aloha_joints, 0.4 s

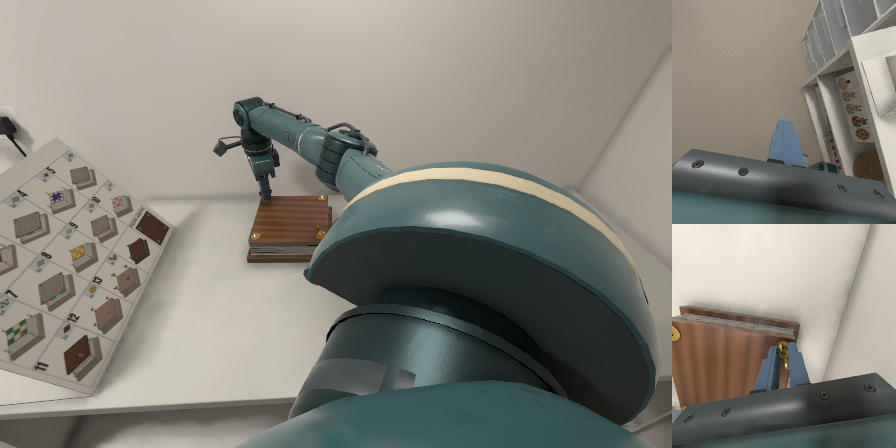R joints 67 53 -53 39 67 -91 -67, 516 -582 83, 0 0 -100, 75 -66 0, 13. L joints 95 67 -88 128 -104 83 62, 428 251 202, 37 -1 -93, -1 -100 1, 0. Torso joints 365. Base. Head -64 40. Camera 66 -76 523, 33 -69 -64, -90 -43 0
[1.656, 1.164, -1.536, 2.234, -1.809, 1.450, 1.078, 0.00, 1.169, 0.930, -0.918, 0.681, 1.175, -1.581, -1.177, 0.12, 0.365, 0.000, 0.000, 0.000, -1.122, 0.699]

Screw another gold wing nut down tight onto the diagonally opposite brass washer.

[1.657, 1.163, -1.536, 2.234, -1.808, 1.451, 1.079, 0.00, 1.155, 0.936, -0.916, 0.696, 1.178, -1.582, -1.167, 0.08, 0.365, 0.000, 0.000, 0.000, -1.121, 0.699]
